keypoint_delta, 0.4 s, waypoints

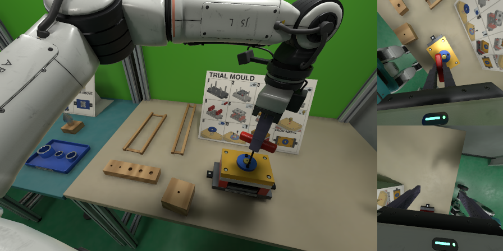R 470 280 168, 0 100 0, -22 0 -98, 128. L 176 289 274, 0 100 1, 60 0 80, 17. Base. Camera 503, 0 64 77, 100 0 0

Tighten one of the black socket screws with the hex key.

R500500499 L500502500499500471503500526 B501500500
